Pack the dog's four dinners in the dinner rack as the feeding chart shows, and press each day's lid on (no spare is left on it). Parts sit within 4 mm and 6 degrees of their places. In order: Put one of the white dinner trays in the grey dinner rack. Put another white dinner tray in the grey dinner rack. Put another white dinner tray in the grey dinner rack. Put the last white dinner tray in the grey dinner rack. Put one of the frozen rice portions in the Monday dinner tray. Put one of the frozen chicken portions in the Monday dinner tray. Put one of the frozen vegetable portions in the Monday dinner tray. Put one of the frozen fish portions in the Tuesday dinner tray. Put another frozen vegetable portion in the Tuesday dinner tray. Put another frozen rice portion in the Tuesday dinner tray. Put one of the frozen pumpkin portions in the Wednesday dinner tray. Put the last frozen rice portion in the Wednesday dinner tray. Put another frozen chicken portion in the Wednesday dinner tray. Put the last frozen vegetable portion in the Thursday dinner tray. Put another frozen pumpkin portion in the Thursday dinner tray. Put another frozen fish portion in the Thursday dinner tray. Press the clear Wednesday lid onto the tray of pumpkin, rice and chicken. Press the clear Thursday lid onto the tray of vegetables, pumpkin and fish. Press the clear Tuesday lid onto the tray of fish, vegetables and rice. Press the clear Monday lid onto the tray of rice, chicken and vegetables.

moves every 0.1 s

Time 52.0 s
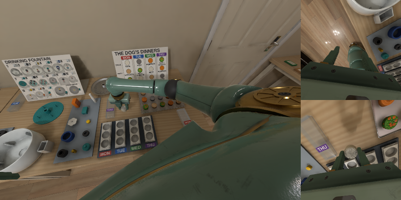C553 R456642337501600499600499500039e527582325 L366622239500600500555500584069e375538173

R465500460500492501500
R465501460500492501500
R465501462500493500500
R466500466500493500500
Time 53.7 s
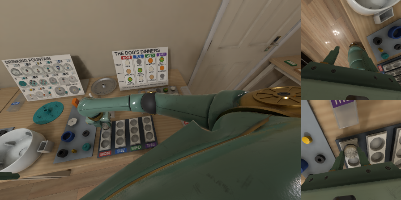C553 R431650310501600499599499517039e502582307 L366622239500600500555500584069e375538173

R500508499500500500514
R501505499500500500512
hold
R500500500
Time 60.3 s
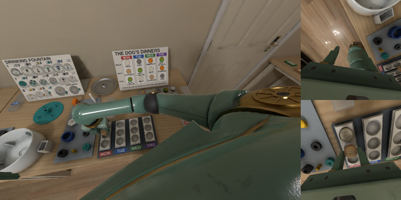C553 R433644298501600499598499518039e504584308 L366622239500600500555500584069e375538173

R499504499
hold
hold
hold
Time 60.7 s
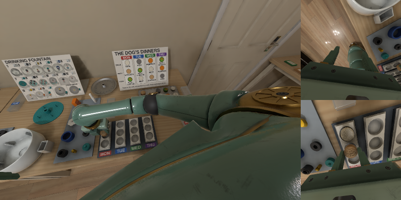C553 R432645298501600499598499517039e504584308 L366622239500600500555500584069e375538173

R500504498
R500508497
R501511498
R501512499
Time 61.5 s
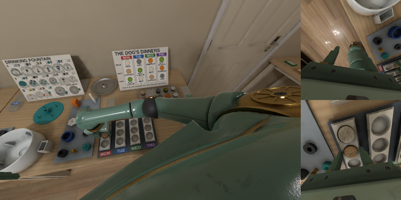C553 R433652297501600499598499517051e503586305 L366622239500600500555500584069e375538173

R501500500
R501498500
R502492500
R503485502
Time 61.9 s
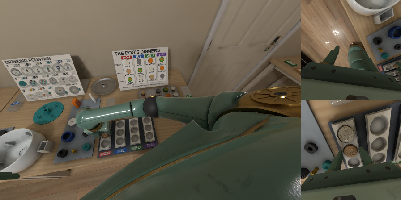C553 R433650297501600499598499517051e504586305 L366622239500600500555500584069e375538173

R510481509500500500505
R518479517
R528484526499500500496
R536490532
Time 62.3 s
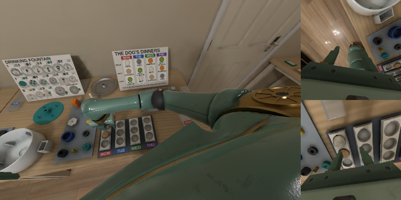C553 R440643304500600499598500517053e512585314 L366622239500600500555500584069e375538173

R539495534
R540498533
R540500534
R540501535
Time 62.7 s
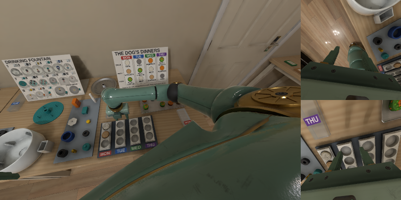C553 R459642320500600499598500517053e529585324 L366622239500600500555500584069e375538173

R540501534e539499511
R540500533
R540500533
R538502533
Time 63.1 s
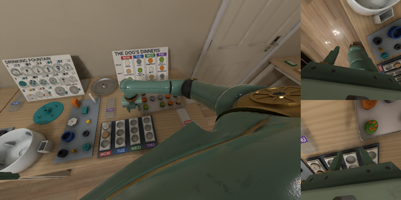C553 R476642335500600499598500517053e546584328 L366622239500600500555500584069e375538173

R536503531
R534503530
R529506525501500500500
R523508519
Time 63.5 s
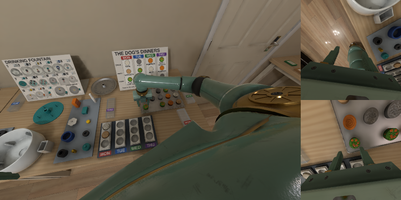C553 R489644346500600499598500518053e558581329 L366622239500600500555500584069e375538173

R514508511
R506507505
R502505501
hold
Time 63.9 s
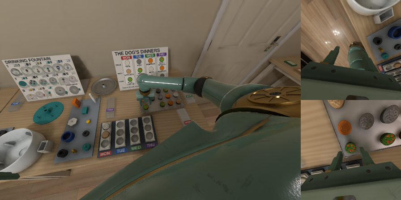C553 R491647349500600499598500517053e560582329 L366622239500600500555500584069e375538173

hold
hold
R500508499500499500500
R500516499
R501517499
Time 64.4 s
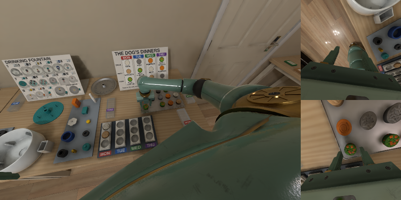C553 R491651348500600499598500518053e559583328 L366622239500600500555500584069e375538173

R501513499
R501508499
R500504499
hold
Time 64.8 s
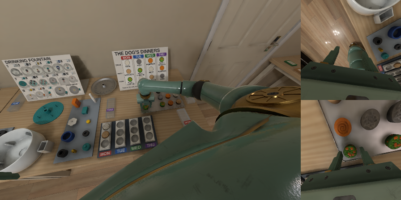C553 R492655348500600499598500518053e559585327 L366622239500600500555500584069e375538173

hold
R500500500500500500482
hold
hold
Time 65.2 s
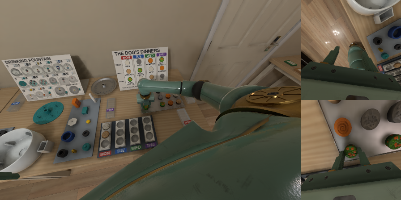C553 R492655348501600499598500518040e559585327 L366622239500600500555500584069e375538173

hold
R500498500
R500491500
R499483499
R493475492
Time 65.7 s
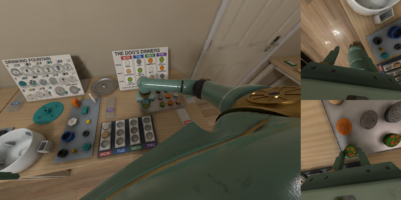C553 R491650348500600500598500518040e559584328 L366622239500600500555500584069e375538173

R485472482
R474478472
R466487465
R462493461
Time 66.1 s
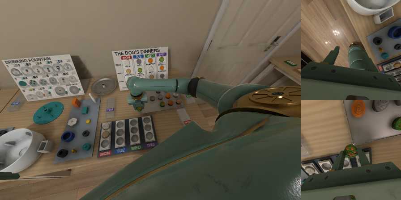C553 R481642337500600500598500518040e553582329 L366622239500600500555500584069e375538173

R462497459
R462499458e462510489
R462499457
R462499457
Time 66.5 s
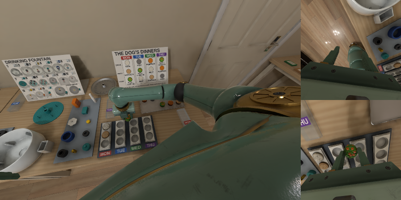C553 R463641317501600499598499518040e537586325 L366622239500600500555500584069e375538173

R462499457
R463499457
R464499458
R465500459
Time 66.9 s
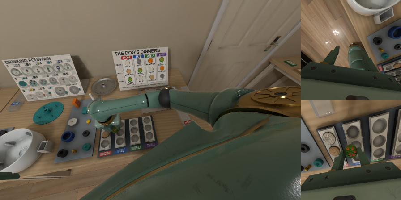C553 R447642299501600499598499518040e519587317 L366622239500600500555500584069e375538173

R467502461
R472504467
R479507474
R487508485
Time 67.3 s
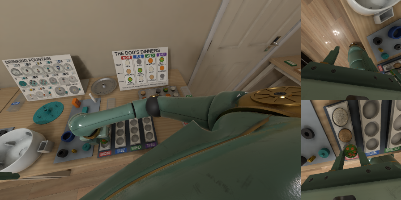C553 R436644286501600499598499518040e506587307 L366622239500600500555500584069e375538173

R494507494
hold
R500501499
hold
hold
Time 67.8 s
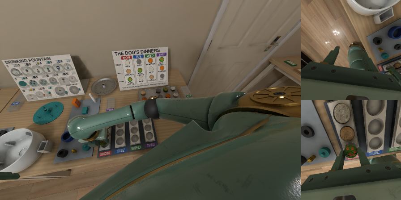C553 R435645285500600499598500518040e505587305 L366622239500600500555500584069e375538173

R501503499
R501508498
R500511498
R500512498
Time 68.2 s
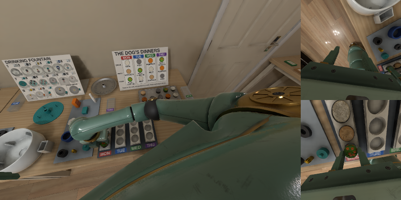C553 R435649284501600499598499518040e505588303 L366622239500600500555500584069e375538173

R500511499
R500509500500501500514
R501504500500501500512
hold
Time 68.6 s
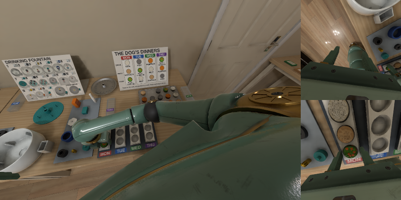C553 R435652284501600499598499518054e505589302 L366622239500600500555500584069e375538173

hold
R500499500
R501492501
R503484503
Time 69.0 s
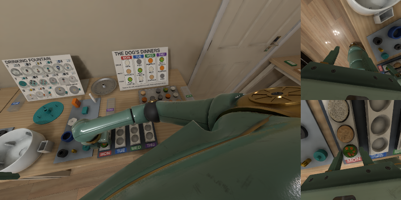C553 R435651284501600499598499518052e505589302 L366622239500600500555500584069e375538173

R510479512500502500500
R518478522499504500505
R527484532499507500500
R533492539500508500496
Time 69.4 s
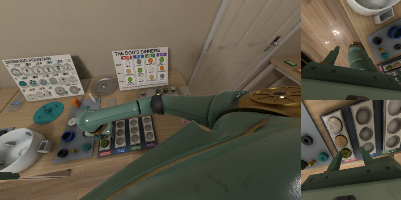C553 R442643293500600499599500512057e513588312 L366622239500600500555500584069e375538173

R536497543500509499500
R536499544500510499500
R536501543500510499500e539500518
R537501542500509499500
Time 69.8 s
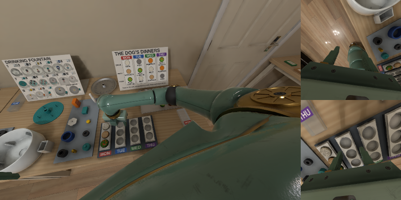C553 R455642309500600499600500500053e529587322 L366622239500600500555500584069e375538173

R536501541500509499500
R535500541500509500500
R535500541500509500500
R536500542500509499500
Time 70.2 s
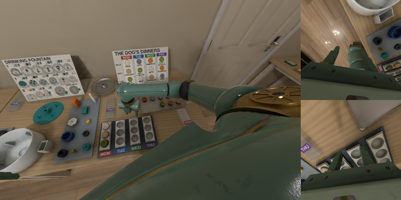C553 R472642329500600499599500484053e545585327 L366622239500600500555500584069e375538173

R537500543500509499500
R536499544500510500500
R536499543501510500500
R535501542501509499500
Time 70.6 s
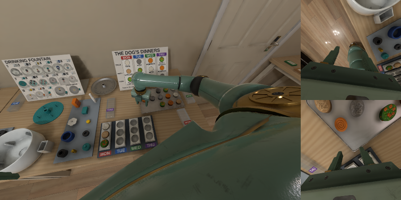C553 R487642348500600499596499470053e557580330 L366622239500600500555500584069e375538173

R534503541500509499500
R533504538500508500500
R527507531501507500500
R520510524501506500500
